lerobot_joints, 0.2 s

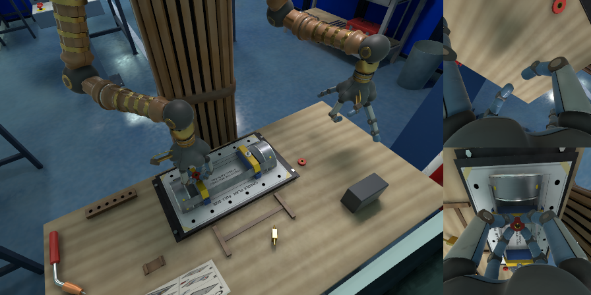R joints -81 -23 38 114 15 -95 -101, 375 -88 115, 0 2 -100, -84 54 1, 27, tips 0 -22 178, 23 0 178, 0 25 178, -23 0 178. L joints -31 -33 56 116 27 -96 85, 299 525 153, 0 0 -100, 20 -98 0, 31, tips 0 26 162, 146 0 157, 0 -25 163, -145 0 158. Torso joints 695. Base. Camera 885 -69 813, -65 11 -75, 23 97 -6
{"right_j1.pos": -80.8, "right_j2.pos": -23.1, "right_j3.pos": 37.9, "right_j4.pos": 114.4, "right_j5.pos": 14.8, "right_j6.pos": -94.9, "right_j7.pos": -100.6, "right_grip.pos": 14, "right_thumb_x.pos": 0.0, "right_thumb_y.pos": -22.1, "right_thumb_z.pos": 177.9, "right_index_x.pos": 23.2, "right_index_y.pos": -0.3, "right_index_z.pos": 177.9, "right_middle_x.pos": 0.1, "right_middle_y.pos": 24.6, "right_middle_z.pos": 177.7, "right_ring_x.pos": -23.3, "right_ring_y.pos": 0.4, "right_ring_z.pos": 178.4, "left_j1.pos": -30.9, "left_j2.pos": -32.7, "left_j3.pos": 55.6, "left_j4.pos": 116.2, "left_j5.pos": 26.6, "left_j6.pos": -95.7, "left_j7.pos": 84.6, "left_grip.pos": 16, "left_thumb_x.pos": 0.0, "left_thumb_y.pos": 25.6, "left_thumb_z.pos": 162.3, "left_index_x.pos": 145.9, "left_index_y.pos": -0.2, "left_index_z.pos": 157.4, "left_middle_x.pos": -0.2, "left_middle_y.pos": -25.5, "left_middle_z.pos": 162.9, "left_ring_x.pos": -145.4, "left_ring_y.pos": -0.2, "left_ring_z.pos": 157.7, "t1.pos": 694.5, "forward.pos": 0.0, "left.pos": 0.0, "turn_left.pos": 0.0}

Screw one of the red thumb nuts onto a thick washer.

{"right_j1.pos": -72.7, "right_j2.pos": -21.5, "right_j3.pos": 32.8, "right_j4.pos": 114.7, "right_j5.pos": 12.1, "right_j6.pos": -95.4, "right_j7.pos": -79.2, "right_grip.pos": 6, "right_thumb_x.pos": 0.0, "right_thumb_y.pos": -7.7, "right_thumb_z.pos": 169.8, "right_index_x.pos": 2.2, "right_index_y.pos": -1.2, "right_index_z.pos": 166.0, "right_middle_x.pos": 0.7, "right_middle_y.pos": 3.1, "right_middle_z.pos": 165.7, "right_ring_x.pos": -0.3, "right_ring_y.pos": 1.2, "right_ring_z.pos": 164.4, "left_j1.pos": -30.8, "left_j2.pos": -32.7, "left_j3.pos": 55.5, "left_j4.pos": 116.3, "left_j5.pos": 26.6, "left_j6.pos": -95.7, "left_j7.pos": 84.6, "left_grip.pos": 16, "left_thumb_x.pos": 0.0, "left_thumb_y.pos": 25.7, "left_thumb_z.pos": 162.3, "left_index_x.pos": 145.7, "left_index_y.pos": -0.2, "left_index_z.pos": 157.6, "left_middle_x.pos": -0.2, "left_middle_y.pos": -25.7, "left_middle_z.pos": 162.2, "left_ring_x.pos": -145.5, "left_ring_y.pos": -0.2, "left_ring_z.pos": 157.6, "t1.pos": 694.4, "forward.pos": 0.0, "left.pos": 0.0, "turn_left.pos": 0.0}
